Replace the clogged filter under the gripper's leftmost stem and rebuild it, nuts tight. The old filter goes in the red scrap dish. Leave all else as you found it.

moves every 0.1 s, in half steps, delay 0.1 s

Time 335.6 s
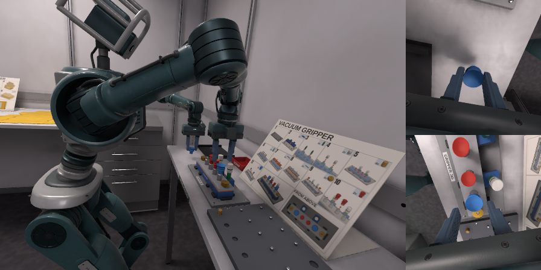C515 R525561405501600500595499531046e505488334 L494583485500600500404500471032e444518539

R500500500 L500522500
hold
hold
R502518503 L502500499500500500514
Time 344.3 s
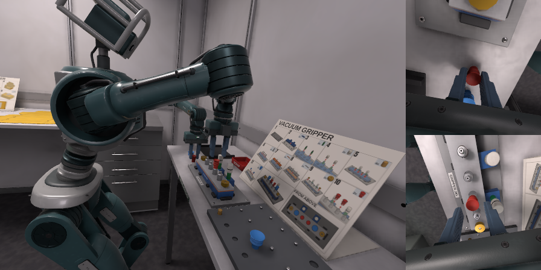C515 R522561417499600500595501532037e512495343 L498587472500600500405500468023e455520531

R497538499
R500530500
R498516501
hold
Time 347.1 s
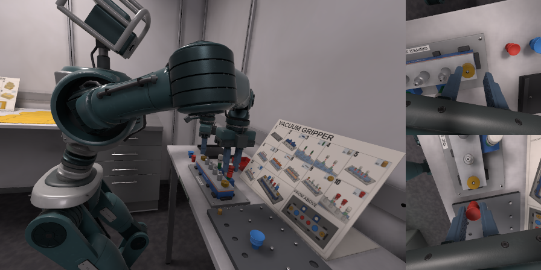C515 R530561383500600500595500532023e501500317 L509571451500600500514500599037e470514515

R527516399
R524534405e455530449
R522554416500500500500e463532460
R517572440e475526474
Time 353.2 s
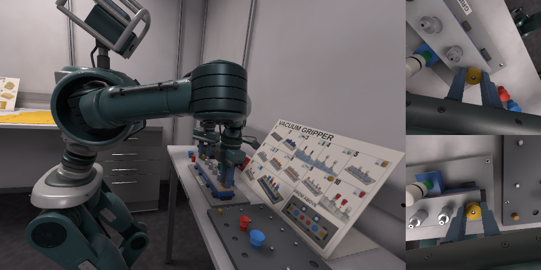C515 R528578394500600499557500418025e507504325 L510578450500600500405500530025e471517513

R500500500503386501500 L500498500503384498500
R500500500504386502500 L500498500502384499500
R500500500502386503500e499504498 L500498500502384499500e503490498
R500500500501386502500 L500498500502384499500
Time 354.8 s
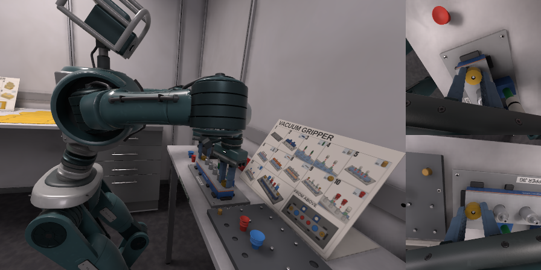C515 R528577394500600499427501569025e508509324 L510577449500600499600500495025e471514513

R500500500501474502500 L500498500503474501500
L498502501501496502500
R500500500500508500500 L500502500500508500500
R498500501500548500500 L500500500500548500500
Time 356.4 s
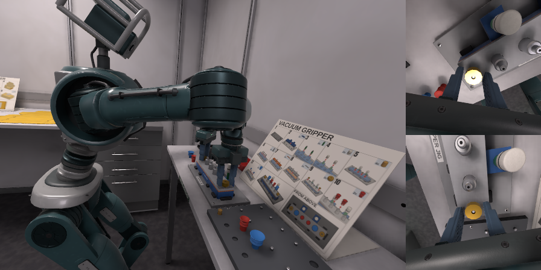C515 R528577394499600500596500529034e507506324 L510577450500600501446501416034e472516513

R501500502499618498500 L500500500499618503500
R500500500499618498500e499492503 L500500500501618502500
R500500500498618501500 L500500500500618500500
R500500500498618501500 L500500500498618501500
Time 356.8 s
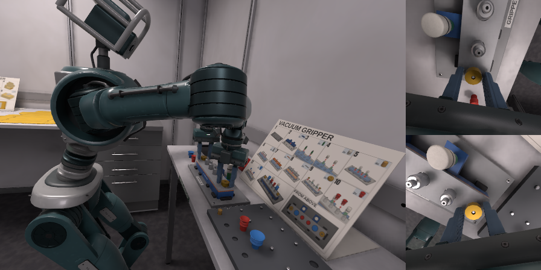C515 R529577394499600500584501445034e507505324 L510577450500600501401500487034e472517513

R500500500497618499500e499490503 L500500500499618503500
R500500500499618498500 L500500500501620502500
R500500500499618498500 L500500500498620501500
R499500498498618501500e499490503 L500500500498618501500e496496501
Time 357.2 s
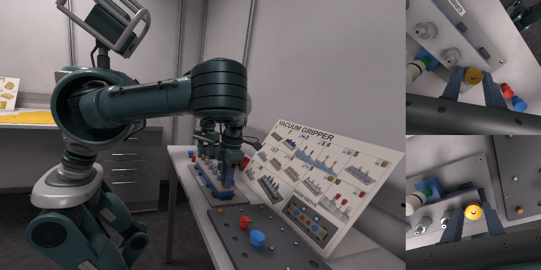C515 R529577395500600500512500401034e507503325 L510577450500600501426500568034e472517513

R500500500498618501500 L500500500500618500500
R500500500499618498500 L500500500501618502500
R500500500497618499500e500490507 L500500500499618503500
R500500500498618501500 L500500500499618503500
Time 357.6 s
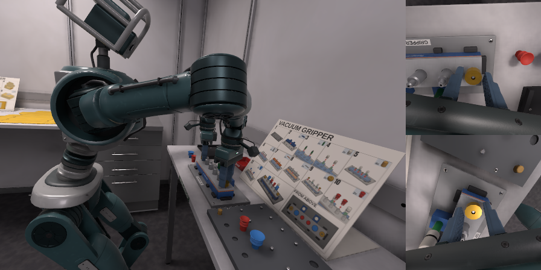C515 R528577394500600500425500434034e507501326 L510577450500600500515500599034e472518513

R500500500500610500500 L500500500500610500500
R499500498500570500500 L500500500500570500500
R500500500500526500500 L500500500500526500500
hold
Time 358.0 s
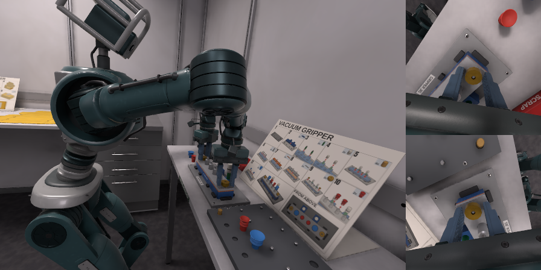C515 R528577394500600500400500490034e507500326 L510577450500600500570500572034e471518513

R500500500500500500500
hold
R500500500500500500483 L500500500500500500483
hold
hold
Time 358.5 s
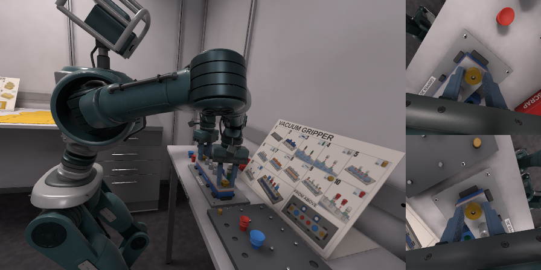C515 R529577394500600500400500493027e507500326 L510577450500600500571500570029e471518513

hold
R500500500500492500500 L500500500500492500500
R500500500500452500500e500498500 L500500500500450500500
R500500500500408500500 L500500500500406500500
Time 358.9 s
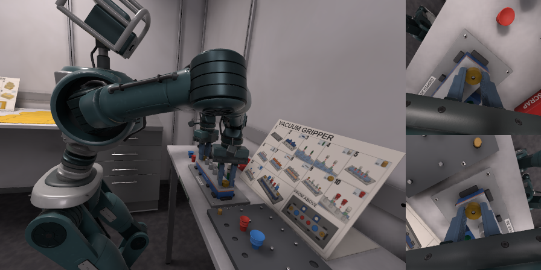C515 R529577394500600500400500490025e507500326 L510577450500600500569500572026e471518513

R500500500500386500500 L500500500502386499500
R500500500501382502500e501508497 L500500500502382499500
R500500500503380501500 L500500500502382499500e502492496
R500500500503380501500 L500500500502382499500
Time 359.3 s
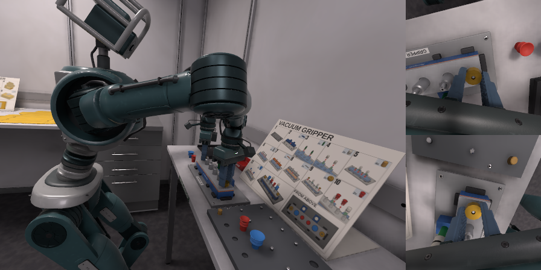C515 R529577394500600500434500425025e507501326 L510577450500600500501500600025e471518513

R500500500503382501500 L500500500503380498500
R500500500503382501500 L500500500503380498500
R500500500503380501500e498506494 L500500500503382498500
R500500500503380501500 L500500500502382499500
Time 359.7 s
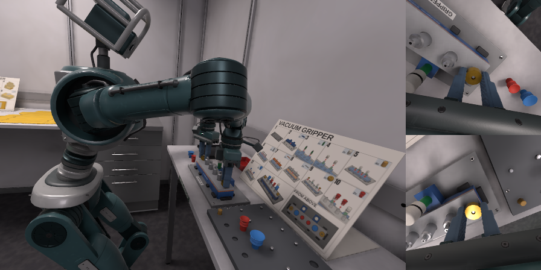C515 R529577394500600499515499401025e507503325 L510577449500600500424500564025e471517513

R500500500504382502500 L500500500502380499500
R500500500504382502500 L500500500502380499500e502492496
R500500500502380503500 L500500500502380499500
R500498500501380502500e500502500 L500500500502380499500
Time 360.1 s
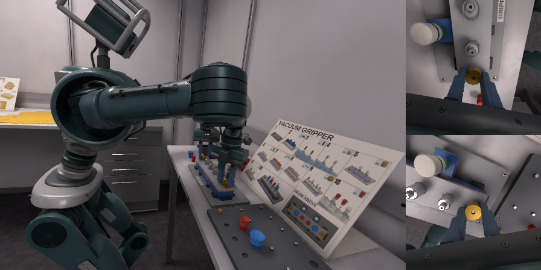C515 R529577394500600500586500449025e507505324 L510577449500600500402500483025e472517513

R500498500503382501500 L500500500502380499500
R500498500502382503500 L500500500502382499500
R500498500502380503500 L500500500503382498500e502490496
R500498500501380502500 L500500500503380498500
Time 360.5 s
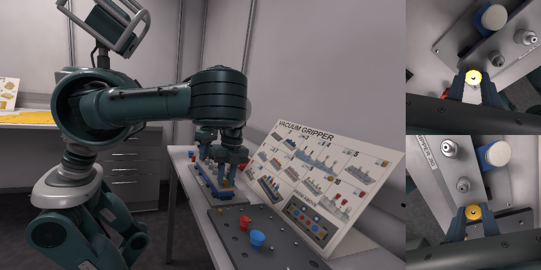C515 R529577394500600500590501543025e507507324 L510577449500600499460499408025e471516513

R500498500501382502500 L500500500503380498500
R500498500501382502500e500502500 L500500500502382499500
R500498500501380502500 L500500500502382499500e501490497
R500498500501380502500 L500500500502380499500
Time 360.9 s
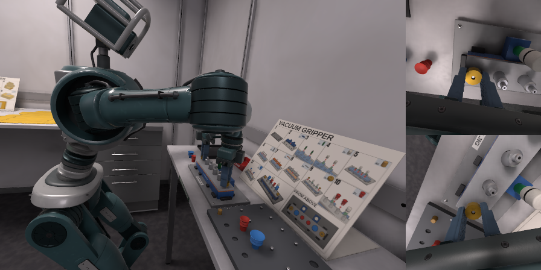C515 R529577394500600499536501593025e507507324 L510577449500600499535499406025e471515513

R500498500501382502500e499504496 L500500500502380499500
R500498500501382502500 L500498500503380501500
R500498500501380502500 L500498500503382501500
R500498500501388502510e500502500 L500498500502390499510
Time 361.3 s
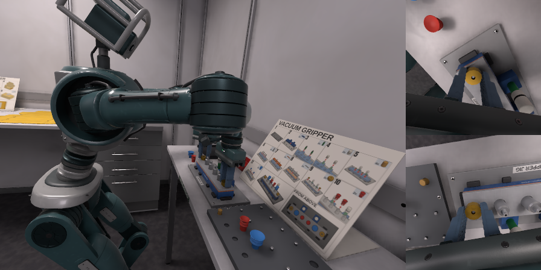C515 R528577394500600499442501581025e508509324 L510577449500600499597500478025e471513513

R500498500501430502509 L500500500502430499509
R498498501501474502500 L500500500503472501500
R500502500501496502500
R500502500501508502500 L501500502500508500500
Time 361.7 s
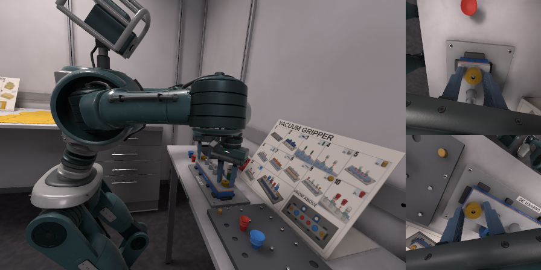C515 R528577394500600499413500550034e507509323 L510577449500600500598500520034e472513512

R500500500500550500500 L501500502500550500500
R500500500500592500500 L500500500498594501500
R500500500498614501500e501492504 L499500498499614503500
R500500500498620501500 L500500500499618503500
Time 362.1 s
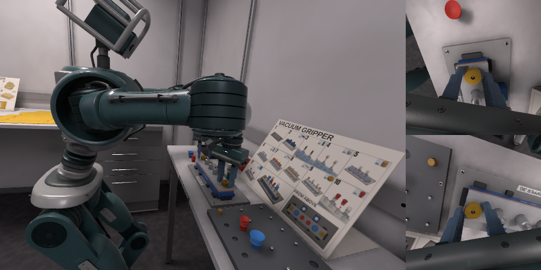C515 R529577394499600500444500583034e507508324 L510577450500600500597500474034e472514512

R500500500499620498500 L500500500500618500500
R499502498499618498500e499494503 L498500501500620500500
R499500498498618501500 L498500501498620501500
R498498501498620501500 L500500500498618501500
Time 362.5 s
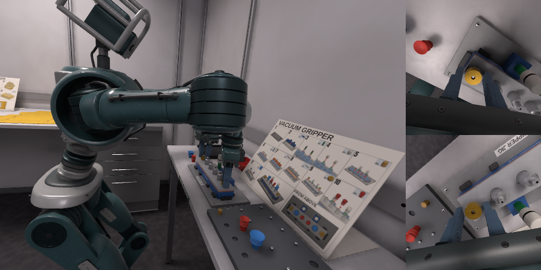C515 R529577394500600500517500599034e507507324 L509577449500600501552501415034e472515513

R498500501500620500500 L502500499498618501500
R500500500499618498500e498490501 L500500500500620500500e502496499
R500500500499618498500 L500500500500620500500
R500500500498620501500 L500500500500618500500
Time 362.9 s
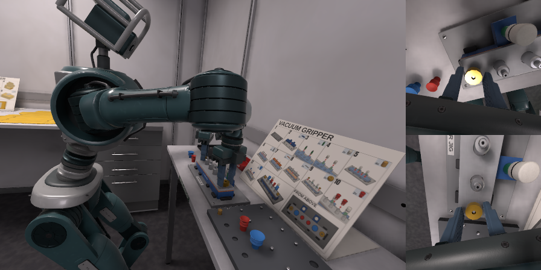C515 R528577394499600500591501541034e507506324 L510577450500600500458501409034e472515513

R500500500498620501500e499492503 L500500500499618503500
R502500499499618498500 L500500500499620503500
R500500500499618498500 L500500500498620501500
R500500500500618500500e498492501 L500500500500618500500
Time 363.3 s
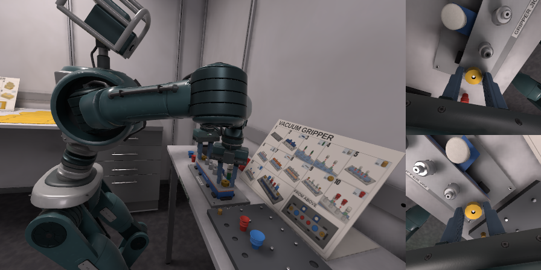C515 R528577394500600500590500456034e507505324 L510577450500600500403500475034e472516513

R501500502498620501500 L500500500500618500500
R500500500497620499500 L500500500499620503500
R500500500497618499500 L500500500499618503500
R500500500500618500500e499488506 L500500500500618500500
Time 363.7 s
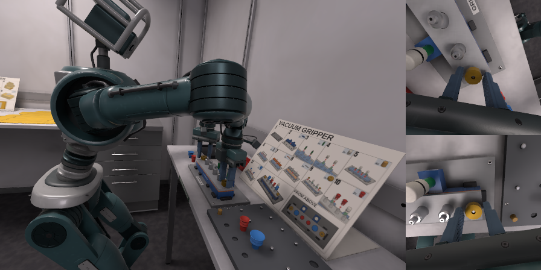C515 R529577394499600500534500406034e507503325 L510577450500600500413500549034e472517513

R500500500500620500500 L500500500500620500500
R500500500497620499500 L500500500499620503500
R499500498497618499500 L500500500499618503500
R500500500498618501500e499488506 L500500500498618501500
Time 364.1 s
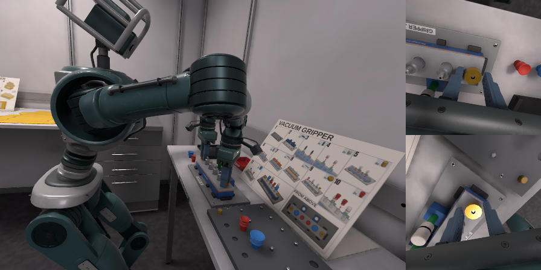C515 R529577394500600500440500420034e507501325 L510577450500600500492500600034e472518513

R500500500500618500500 L500500500500620500500e500496500
R500500500499612498500 L500500500500612500500
R499500498498570501500 L500500500500570500500
R500500500500526500500 L500500500500526500500
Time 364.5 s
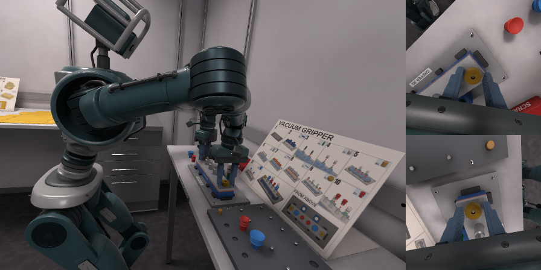C515 R528577394500600500401500488034e506499326 L510577450500600500567500574034e471518513

R501500502500504500500
R500500500
R500500500500500500483 L500500500500498500483
hold
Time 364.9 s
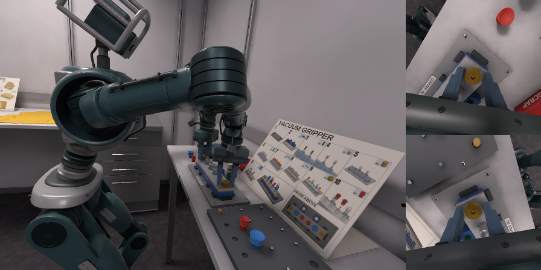C515 R529577394500600500400500493034e506499326 L510577450501600500571500571034e471518513

hold
hold
R500500500500492500500 L500500500500492500500
R500500500500450500500 L500500500500452500500
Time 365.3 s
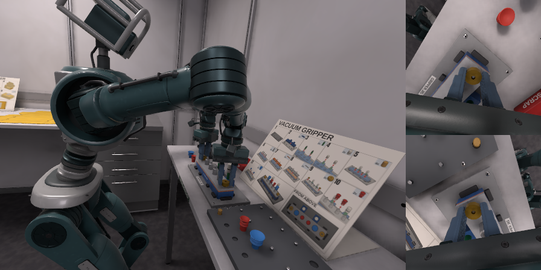C515 R529577394500600500400500493025e506499326 L510577450501600500570500571026e471518513

R500500500501406502500 L500500500500408500500
R500498500501386502500 L500500500500386500500
R500498500503382501500e499506496 L500500500502382499500
R500498500503382501500 L500500500502380499500
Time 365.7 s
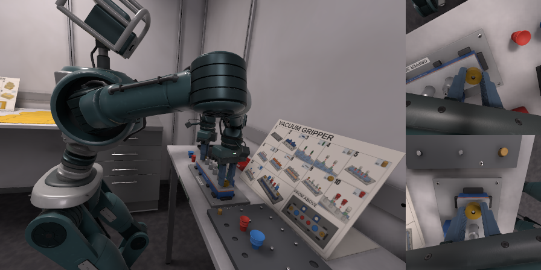C515 R529577394500600500426500433025e507501325 L509577450500600500511500599025e471518513

R500498500503382501500 L500500500502380499500e502492496
R500498500503380501500 L501500502502382499500
R500498500503380501500 L501500502503382498500
R500498500503380501500e500506500 L501500502503380498500
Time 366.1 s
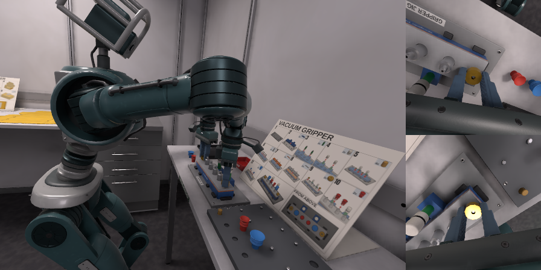C515 R529577394500600500493500400025e507503325 L510577449500600499439500579025e471517513

R500498500503382501500 L501500502503380498500
R500498500503382501500 L501500502502380499500
R500498500504380502500 L501500502502382499500e502492496
R500498500504380502500 L501500502502382499500
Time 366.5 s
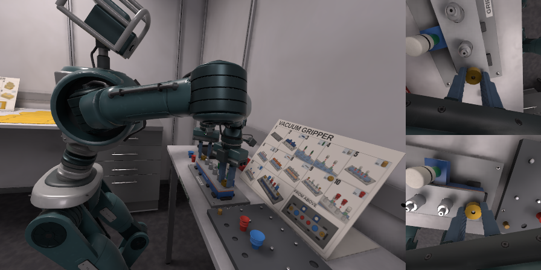C515 R529577394500600499572500431025e507504325 L510577449500600500400500504025e472517513

R500498500503380501500e499504498 L500500500502380499500
R500498500501382502500 L500500500502380499500
R500498500501382502500 L498500501503380498500
R500498500501380502500e502504499 L498500501503382498500e499488496
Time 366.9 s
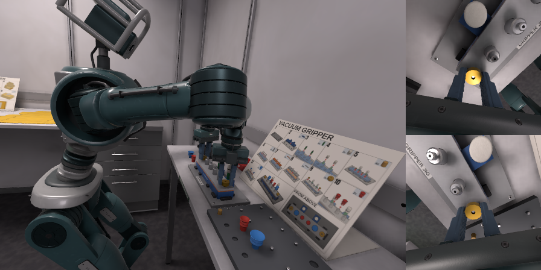C515 R529577394500600500599500511025e507506324 L510577449500600500433499426025e472516513

R500498500502380503500 L500500500502382499500
R500498500502380503500 L500500500502380499500
R500498500501382502500e501504502 L500500500502380499500
R500498500501382502500 L500500500503382501500
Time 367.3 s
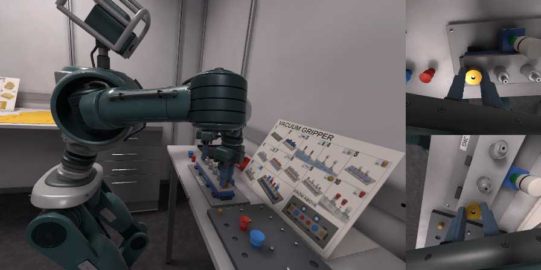C515 R529577394499600500555501584025e507507324 L510577449500600499514499401025e471515513

R500498500501380502500 L500500500503382501500
R500498500503380501500e499500498 L500500500503380501500
R500498500503380501500 L500500500502380499500
R500498500501380502500 L500500500502382499500e501486497
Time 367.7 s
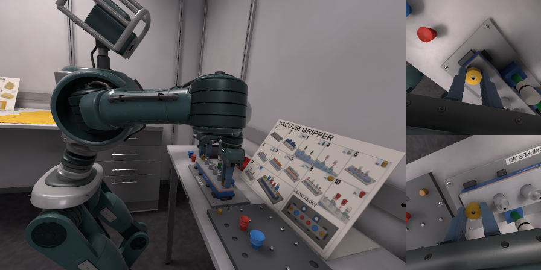C515 R529577394500600499461500592025e507508324 L510577449500600499590500457025e471514513

R500498500501388502510 L500500500503390501510
R500498500503430501509 L500500500503430501509
R500498500501474502500 L500500500503472501500
hold
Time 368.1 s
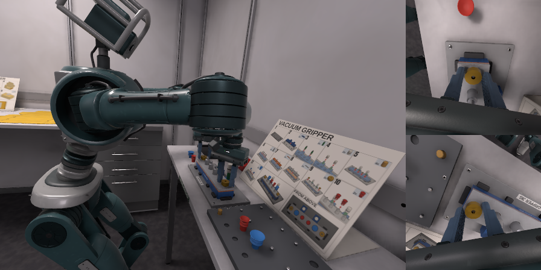C515 R529577394500600500414500551034e507509323 L510577449500600500599500517035e471513512

R498502501500508500500 L501500502500508500500
R498502501500550500500 L501500502500550500500
R500500500500594500500 L500498500500594500500
R500500500498614501500e499490503 L500500500498614501500
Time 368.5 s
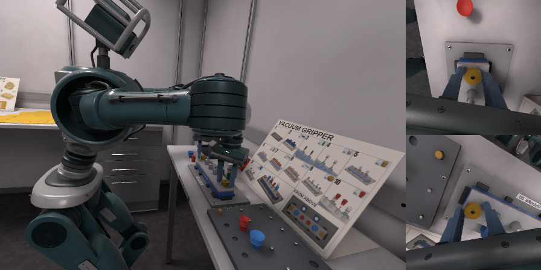C515 R528577394500600500421500562034e507509323 L510577450500600500600500505034e472513512

R499500498497618499500 L500500500498618501500
R500498500499620498500 L500500500498618501500
R500500500500620500500 L499500498500620500500
R500500500500618500500e499492503 L500500500501620502500
